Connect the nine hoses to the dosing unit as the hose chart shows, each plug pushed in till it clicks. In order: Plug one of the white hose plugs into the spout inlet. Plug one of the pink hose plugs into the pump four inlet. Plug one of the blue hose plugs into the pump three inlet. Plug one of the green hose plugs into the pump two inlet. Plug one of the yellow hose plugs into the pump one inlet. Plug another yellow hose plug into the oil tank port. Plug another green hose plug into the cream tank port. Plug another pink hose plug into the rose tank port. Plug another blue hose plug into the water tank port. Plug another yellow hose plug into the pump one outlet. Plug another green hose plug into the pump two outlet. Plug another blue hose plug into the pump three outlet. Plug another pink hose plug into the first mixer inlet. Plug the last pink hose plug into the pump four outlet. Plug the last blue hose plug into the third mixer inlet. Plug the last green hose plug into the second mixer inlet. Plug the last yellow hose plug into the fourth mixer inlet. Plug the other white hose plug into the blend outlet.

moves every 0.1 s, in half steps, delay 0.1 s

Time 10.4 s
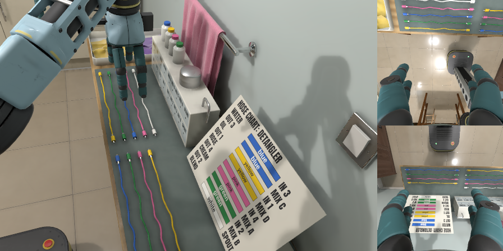C544 R476587375501600499466502594112t519434631i519566631m481566631r481434631e440568318 L406603462499600500534500406112t519566631i519434631m481434631r481566631e334574464

R497500496 L499498497
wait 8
R498502495t500501500i500499500m500499500r500501500
R492518489t500512500i500488500m500488500r500512500
R483538481e511492445
R477552474t500511500i500489500m500489500r500511500
R473558467t500511499i500490499m500490499r500510499
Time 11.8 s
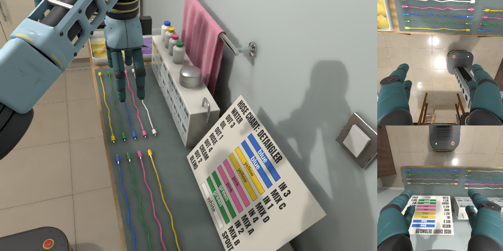C544 R475590375501600499466502594098t519444632i519557632m481557632r481443632e442567314 L406603462499600500534500406112t519566631i519434631m481434631r481566631e334574464

R473558469t500511500i500489500m500489500r500511500
R472558471t500511500i500489500m500489500r500511500
R471556473t500512500i500489500m500489500r500511500
R471556473t500512500i500489500m500489500r500511500
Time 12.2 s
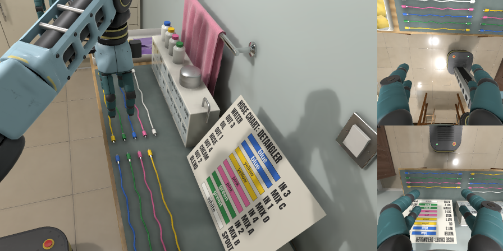C544 R471600370502600499466502594073t519456631i519546631m481546631r481455631e444567302 L406603462499600500534500406112t519566631i519434631m481434631r481566631e334574464

R472556471t500512500i500489500m500489500r500511500
R476552471t500512500i500488500m500488500r500512500
R484536477t500510500i500488500m500488500r500512500
Rt500505500i500489500m500489500r500511500
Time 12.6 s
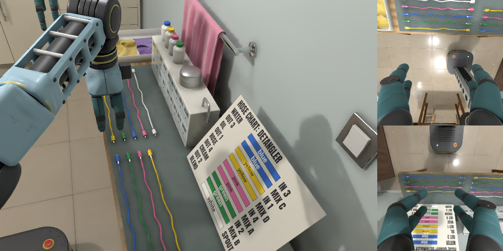C544 R466610366501600499466502594046t519471631i519533632m481533632r481467632e446569293 L406603462499600500534500406112t519566631i519434631m481434631r481566631e334574464

Rt500503500i500494500m500494500r500506500
Rt500503499i500496499m500496499r500504499
Rt500501500
Ri500499500m500499500r500501500
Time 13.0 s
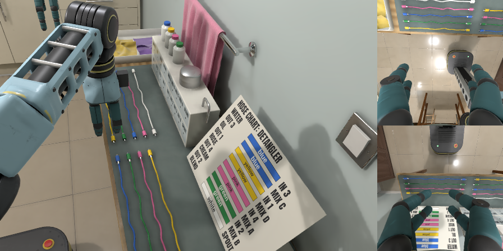C544 R466612364501600499466502594030t519477631i519524631m481524631r481476631e446570291 L406603462499600500534500406112t519566631i519434631m481434631r481566631e334574464

hold
hold
R498498495
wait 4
L497502496
L497508492496500500500
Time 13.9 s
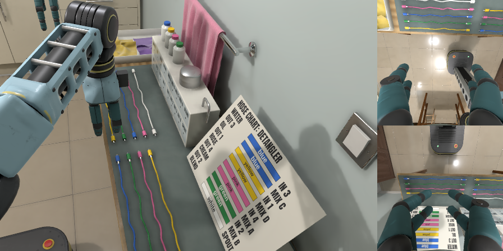C544 R465612364501600499466502594029t519477631i519523631m481523631r481477631e446570291 L406603462499600500534500406112t519566631i519434631m481434631r481566631e334574464

L497516488491498500500e498500499
L498524481486496502500
L498534477480496504500e495498497
L497544470473494505500e494502499
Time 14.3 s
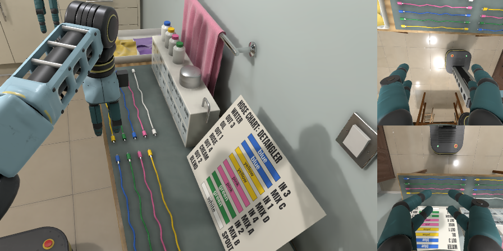C544 R465612364501600499466502594029t519477631i519523631m481523631r481477631e446570291 L406605461499600496535496406112t519566631i519434631m481434631r481566631e333574464

L496550463467490504500e490502497
L493556455460486505500e489506499
L492560447453482506500e487508500
L494560439446476507500e484510501
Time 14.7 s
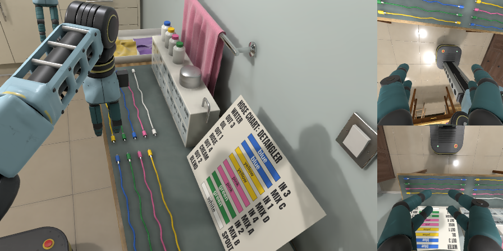C544 R466612364501600499466502594029t519477631i519523631m481523631r481477631e446570291 L405614454496597477540481410112t519566631i519434631m481434631r481566631e332575464

L494560433439470506500e482512500
L496554429434462508500e479514501
L499550428429454510500e476516500
L503542428425444513500e474518499
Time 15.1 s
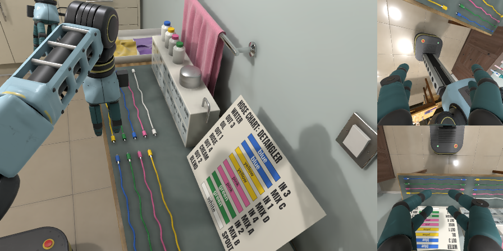C544 R466612364501600499466502594029t519477631i519523631m481523631r481477631e446570291 L405624443499584445555455429112t519566631i519434631m481434631r481566631e329577464

L511536434421436518500
L527526444417422520500
L565516462418404523500
L610498488434390522500
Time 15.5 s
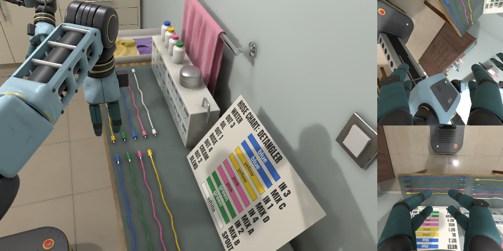C544 R465612364501600499466502594029t519477631i519523631m481523631r481477631e446570291 L407629431518552416577439479112t519566631i519434631m481434631r481566631e324581464

L643478517456388519500
L654456540470390517500
L646442556473390514500
L626430569468388511500
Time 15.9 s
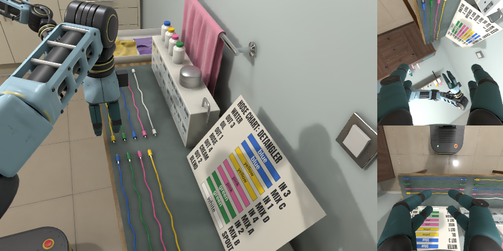C544 R465612364501600499466502594029t519477631i519523631m481523631r481477631e446570291 L430627433564531429575453547112t519566631i519434631m481434631r481566631e323583464

L599426581462388506500
L570426589454388503500
L540430592450388498500e504514511
L511436594447390495500
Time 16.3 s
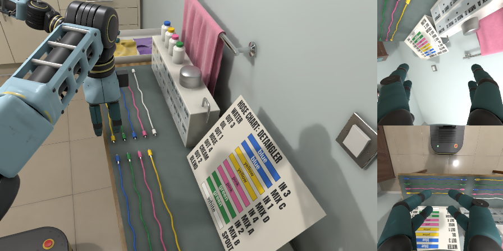C544 R466612364501600499466502594029t519477631i519523631m481523631r481477631e446570291 L450615447594525476531472591112t519566631i519434631m481434631r481566631e324583465

L481442591448390488500e507510508
L451448588448392484500
L420458593448388484500e505508504
L379470610443380488500e494504499
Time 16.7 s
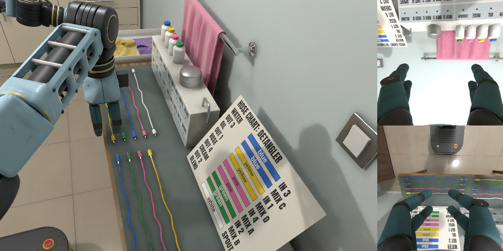C544 R466612364501600499466502594029t519477631i519523631m481523631r481477631e446570291 L449606465593523530469503595112t519566631i519434631m481434631r481566631e324584466

L339484629435374498500e477500489
L306486631425376504500e455500474
L293480614415388502500
L292474578410402494500e435512460
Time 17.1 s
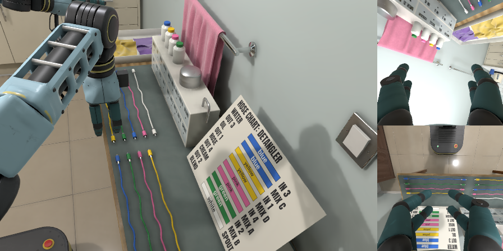C544 R466612364501600499466502594029t519477631i519523631m481523631r481477631e446570291 L424604487556541572417532546112t519566631i519434631m481434631r481566631e319585463

L312486541402420487500e441528470
L374534508397440488500e477554507
L460588490406466497500e525568545
L535622479423486508500e567572572
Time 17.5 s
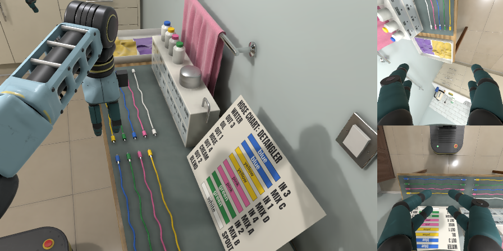C544 R465612364501600499466501594029t519477631i519523631m481523631r481477631e446570291 L392604497526578557412544480112t519566631i519434631m481434631r481566631e308590458

L572630470441500516500e588568575
L578620457456504519500
L571606450466508519500
L560592444471508519500
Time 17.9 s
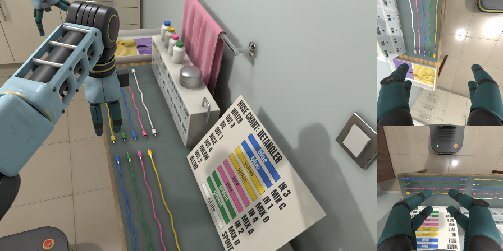C544 R466612364501600499466502594029t519477631i519523631m481523631r481477631e446571291 L400626492517596523411525461112t519566631i519434631m481434631r481566631e321601470

L553580445476508517500
L547570449481508517500e568542524
L539558456487508514500
L530544461488506512500
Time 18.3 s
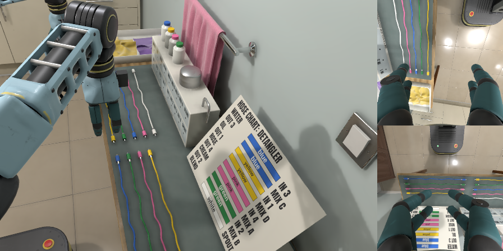C544 R465612364501600499466502594029t519477631i519523631m481523631r481477631e446570291 L410641482507600507408509463112t519566631i519434631m481434631r481566631e334610476

Re502502501 L520534467491506509500e535518506
L512520475495504506500
L507510486
hold
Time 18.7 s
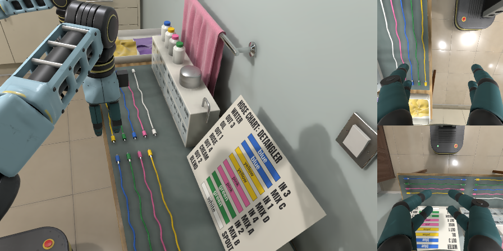C544 R466612364501600499466502594029t519477631i519523631m481523631r481477631e446570291 L414648477500600501406501466112t519566631i519434631m481434631r481566631e341613477

hold
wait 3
L497498496
L496496494
hold
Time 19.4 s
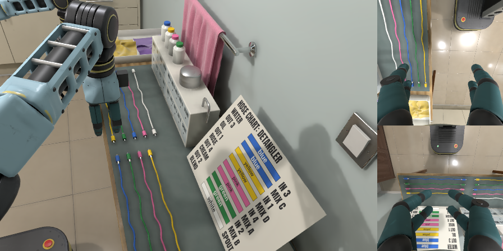C544 R466612364501600499466502594029t519477631i519523631m481523631r481477631e446570291 L414648476500600501406500466112t519566631i519434631m481434631r481566631e341613477

hold
L499498497
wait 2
R496500498
R493504505504498502500
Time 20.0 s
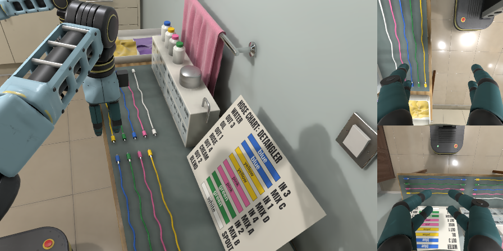C544 R466612364501600499466502594029t519477631i519523631m481523631r481477631e446570291 L414648476500600501406500466112t519566631i519434631m481434631r481566631e341613477

R482514520510494507500e499504506
R469524541519488516500e502506510
R452532563528484525500e506510512
R435536584538482532500e513514515
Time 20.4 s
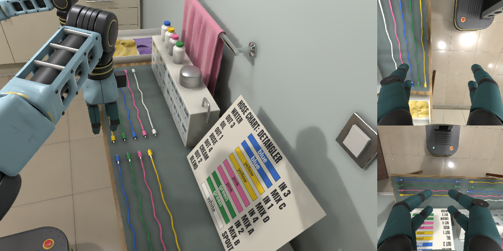C544 R462615369495600505462494592029t519477631i519523631m481523631r481477631e446570292 L414648476500600501406500466112t519566631i519434631m481434631r481566631e341614477

R419538601547482540500e516518517
R407534615557486547500e518524518
R402524626566494552500e519528520
R403512633571506556500e521534521
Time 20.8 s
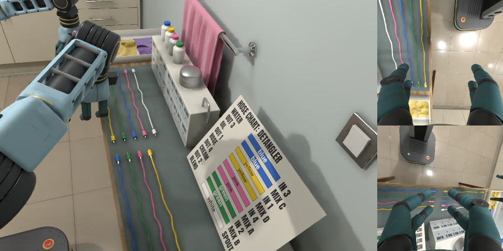C544 R448621387471591530459460582029t519477631i519523631m481523631r481477631e448573295 L414648476500600501406500466112t519566631i519434631m481434631r481566631e341613477

R417502637573520557500e523538522
R440498635570536558500e524542525
R472502628564554557500e525548525
R504516617553572556500e527558526
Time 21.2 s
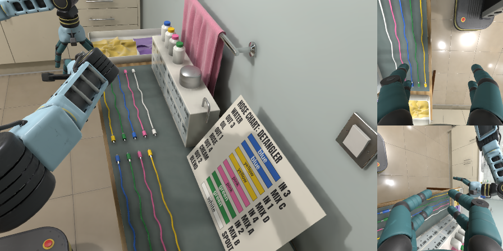C544 R434621412452559565487422561029t519477631i519523631m481523631r481477631e451578300 L414648476500600501406500466112t519566631i519434631m481434631r481566631e341614477

R527536602538586556500
R540562579518594560500
R536578555500596564500e534616527
R529574532484594570500e526628528
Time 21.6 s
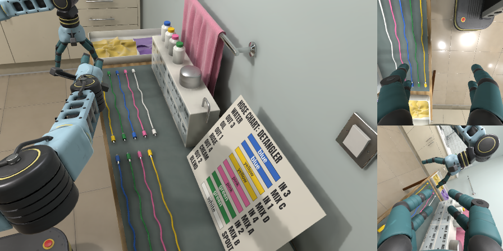C544 R439626431477531592540416538029t519477631i519523631m481523631r481477631e456589305 L414648476500600501406500466112t519566631i519434631m481434631r481566631e341614477

R539566506468592567500e517622524
R561564474450586554500e507590519
R575564441433576539500e501550516
R567566410420560528500
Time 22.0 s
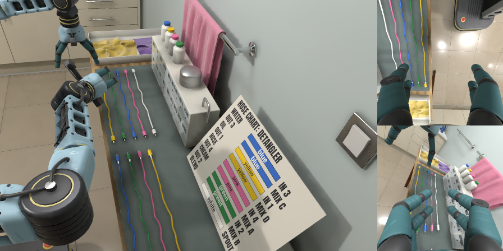C544 R449638432513547588581444518029t519477631i519523631m481523631r481477631e460607309 L414648476500600501406500466112t519566631i519434631m481434631r481566631e341613477

R543556387413544525500e497496512
R513546375410528526500e498494514 Le504506502
R487528374412514527500
R472510378420504528500e497488516
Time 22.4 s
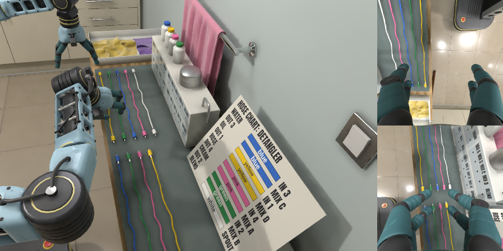C544 R456649413521584550592466518029t519477631i519523631m481523631r481477631e460609309 L414648476500600501406500466112t519566631i519434631m481434631r481566631e341614477

R463498387430496526500
R463488400440492524500
R468482418450490521500e497494512
R472482438461490517500
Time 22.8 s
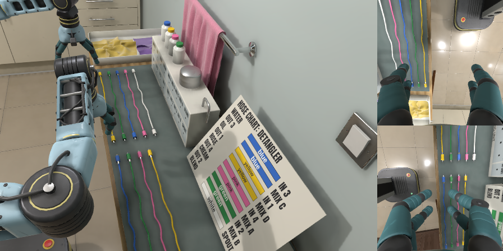C544 R451649395506599514595490529029t519477631i519523631m481523631r481477631e459607310 L414648476500600501406500466112t519566631i519434631m481434631r481566631e341613477

R480484457473492514500
R488490474
hold
hold
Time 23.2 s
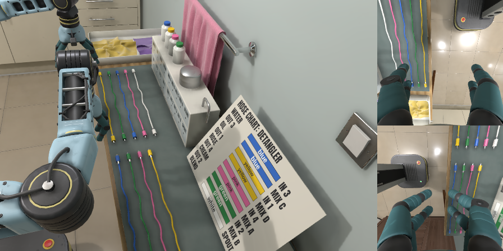C544 R447647388499600500594501534029t519477631i519523631m481523631r481477631e459606312 L414648476500600501406500466112t519566631i519434631m481434631r481566631e341614477

R499498497
hold
hold
B501501500
B506505500
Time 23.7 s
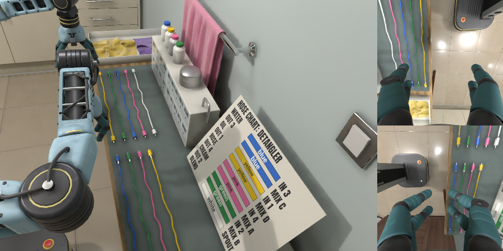C544 R447647387499600499594502534029t519477631i519523631m481523631r481477631e459606312 L414648476500600501406500466112t519566631i519434631m481434631r481566631e341614477

B515513500
B525521500
B534529500
B541535500
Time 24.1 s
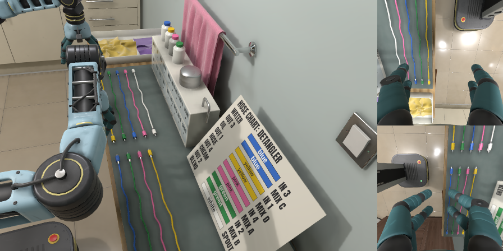C544 R452647395499600500594501534029t519477631i519523631m481523631r481477631e463606318 L419648484500600501406501466112t519566631i519434631m481434631r481566631e345614484

B546540500
B549541500
B549541500
B546540500
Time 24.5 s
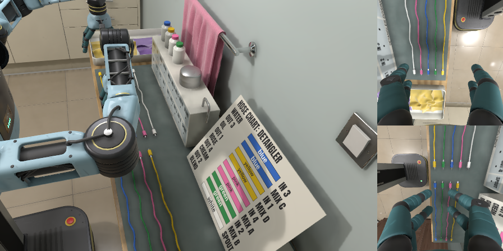C544 R465647419499600499594502534029t519477631i519523631m481523631r481477631e475606340 L432648507500600501406500466112t519566631i519434631m481434631r481566631e358614505

B541536500
B535530500
B527523500
B518515500
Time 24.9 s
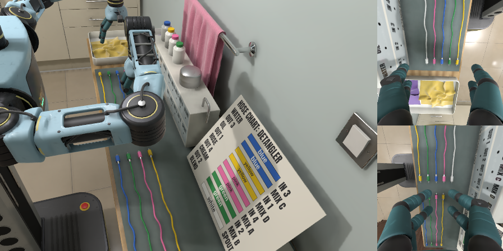C544 R476647438499600499594502534029t519477631i519523631m481523631r481477631e486606360 L443648527500600500406500466112t519566631i519434631m481434631r481566631e369614526

hold
hold
hold
hold
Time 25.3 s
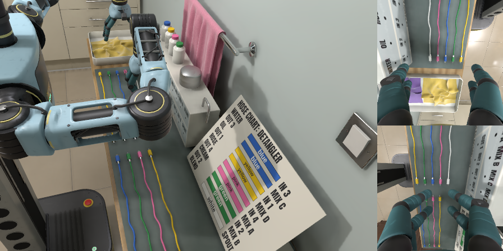C544 R478647441499600499594501534029t519477631i519523631m481523631r481477631e490606365 L444648529500600501406500466112t519566631i519434631m481434631r481566631e372614531

hold
hold
hold
hold
